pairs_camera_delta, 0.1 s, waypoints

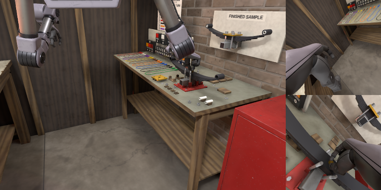R 327 -164 1268, 12 93 33, 86 -27 44, 0, tips 13 35 123, 21 56 124, 5 45 63, -12 43 56, -28 40 51. L -535 -307 1186, 0 91 42, 7 41 -91, 38, tips 15 -10 115, 24 -82 117, 5 -43 74, -11 -40 66, -27 -38 59. Base. Camera 1353, -1 -91 -41

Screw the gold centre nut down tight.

R: position x=-2 y=+2 z=+0 rotation rx=-0.7 ry=+17.3 rz=+7.3 thumb thumb_x=+7 thumb_y=+23 thumb_z=-9 index index_x=-2 index_y=-20 index_z=-10 middle middle_x=+0 middle_y=+0 middle_z=+1 ring ring_x=+0 ring_y=-1 ring_z=+1 little little_x=+1 little_y=-1 little_z=+2 | L: position x=-1 y=+0 z=+0 rotation rx=+0.0 ry=+0.1 rz=-0.1 grip=-1 thumb thumb_x=-1 thumb_y=+0 thumb_z=+0 index index_x=+0 index_y=+0 index_z=+0 middle middle_x=+0 middle_y=+0 middle_z=+0 ring ring_x=+0 ring_y=+0 ring_z=+0 little little_x=+0 little_y=+0 little_z=+0 | base forward=+0 left=+0 turn_left=+0.0
